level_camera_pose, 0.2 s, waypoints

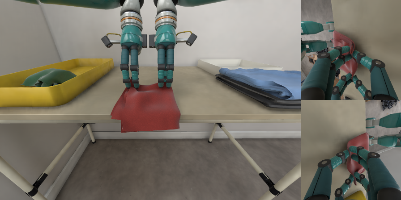R 42 106 301, 0 93 -37, -8 -37 -93, 0, tips 0 -11 146, 12 4 146, -12 7 146. L -51 108 299, 0 93 -38, 5 38 93, 1, tips 0 11 144, 12 -10 145, -12 -4 146. Base. Head 0 29. Camera 160, 0 48 88, 100 0 0
R511527325500593463492463407000t500500500i500500500m500500500 L487527325500593462505538593001t500500500i500500500m500500500 B500500500 E500500

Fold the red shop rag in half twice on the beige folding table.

R511527330500593463492463407000t500512494i500491496m500492497 L487527329500593463505537593000t500480489i500512495m500518491
